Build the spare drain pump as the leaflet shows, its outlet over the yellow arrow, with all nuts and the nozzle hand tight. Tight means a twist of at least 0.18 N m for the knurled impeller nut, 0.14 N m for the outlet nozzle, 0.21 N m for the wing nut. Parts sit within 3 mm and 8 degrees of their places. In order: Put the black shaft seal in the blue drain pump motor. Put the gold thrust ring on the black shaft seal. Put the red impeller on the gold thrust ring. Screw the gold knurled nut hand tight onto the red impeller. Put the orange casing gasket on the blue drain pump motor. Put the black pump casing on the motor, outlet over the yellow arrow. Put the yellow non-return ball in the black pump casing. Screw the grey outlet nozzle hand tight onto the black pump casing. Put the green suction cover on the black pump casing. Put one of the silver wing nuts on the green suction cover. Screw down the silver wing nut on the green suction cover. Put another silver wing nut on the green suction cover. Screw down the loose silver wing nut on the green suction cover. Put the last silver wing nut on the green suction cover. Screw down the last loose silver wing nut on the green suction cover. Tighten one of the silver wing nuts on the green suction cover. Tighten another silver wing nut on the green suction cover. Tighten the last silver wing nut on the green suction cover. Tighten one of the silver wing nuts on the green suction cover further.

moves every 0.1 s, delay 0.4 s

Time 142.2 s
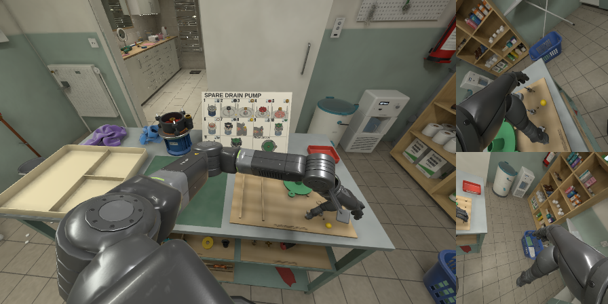C541 R623530229500600500572500569096t515488623i521606624m504606625r487607622l472604602e586505140 L579625308499600502400499501096t515524616i521383617m504382618r487382614l472384594e483587338 E545540

hold
L498500500
L497500501
hold
hold
L499499500
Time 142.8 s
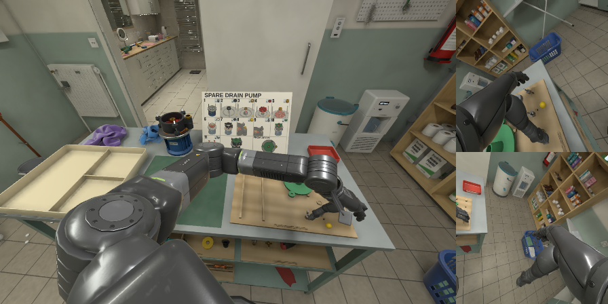C541 R623530229500600500572500569096t515488623i521606624m504606625r487607622l472604602e586505140 L580625308500600502400500502096t515524616i521383617m504382618r487382614l472384594e483588338 E545540

hold
Lt500499501i501500501
Lt500497502i501503502m500502501r500508503l500502502
Lt501494505i502508506m501506504r500542502l501521511
Lt503490506i502510506m502510506r502572478l504556508
Lt502490505i502510505m502510506r502563456l506572480
Lt499493503i501506503r503534452l506552455
hold
